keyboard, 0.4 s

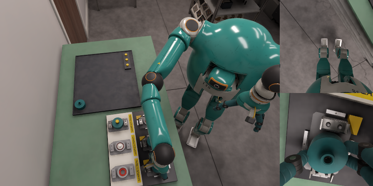R 84 863 154, 0 100 1, -42 -1 91, 45, tips 0 -31 145, 12 31 146, -12 32 146. L 356 609 279, 0 100 0, -87 0 49, 126, tips 0 75 145, 12 -74 147, -12 -74 147. Base. Camera 916, 0 85 53, 100 -1 0

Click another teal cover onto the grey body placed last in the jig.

R> f6 x15
